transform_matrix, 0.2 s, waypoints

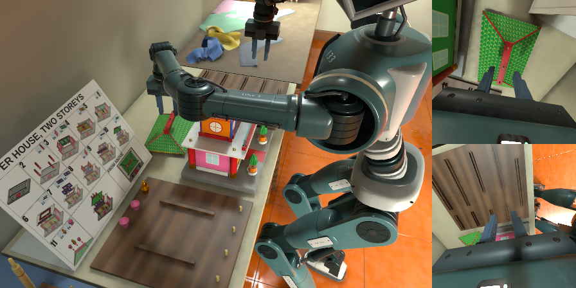R 403 -189 200, 0 0 -100, -98 -21 0, 30. L 586 124 91, 0 0 -100, 94 35 0, 40. Base. Camera -12 852 749, 38 -66 -65, -87 -49 0
right matrix: 0.206 -0.979 0.000 0.403 -0.979 -0.206 -0.002 -0.189 0.002 0.001 -1.000 0.200; gripper: 0.030
left matrix: -0.348 0.938 -0.002 0.586 0.938 0.348 -0.002 0.124 -0.001 -0.002 -1.000 0.091; gripper: 0.040
base: 0.000 0.000 0.000

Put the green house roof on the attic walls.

right matrix: 0.205 -0.979 0.002 0.403 -0.979 -0.205 -0.003 -0.189 0.004 -0.001 -1.000 0.200
left matrix: -0.347 0.938 0.002 0.585 0.938 0.347 -0.003 0.124 -0.003 0.001 -1.000 0.088
